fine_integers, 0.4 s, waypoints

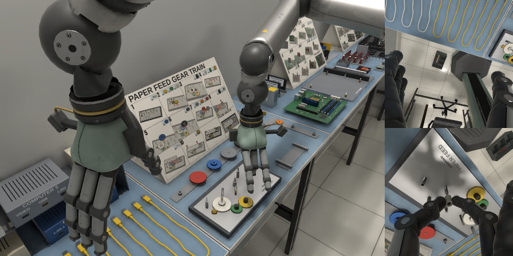R 412 -52 886, -6 10 -99, -60 79 11, 6, tips 0 -13 145, 23 89 140, 0 11 147, -23 87 140. L 474 341 1120, 0 0 -100, 0 -100 0, 126, tips 0 76 145, 23 -74 147, 0 -74 147, -23 -74 147. Base. Camera 233 533 1426, 44 -71 -55, -87 -49 -5
41226,-5184,88608,9914,-29481,-1751,650,0,-1278,14485,2303,8924,13983,0,1142,14676,-2303,8663,14041,47416,34138,112045,31402,3,-31,12610,0,7574,14486,2303,-7408,14653,0,-7408,14653,-2303,-7408,14653,0,0,0

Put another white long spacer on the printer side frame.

41236,-5135,88299,9923,-29493,-1777,0,0,-775,14310,2303,9309,13687,0,372,14401,-2303,8670,14034,47414,34128,112054,31407,4,-38,12610,0,7575,14486,2303,-7410,14652,0,-7410,14652,-2303,-7410,14652,1,-11,5
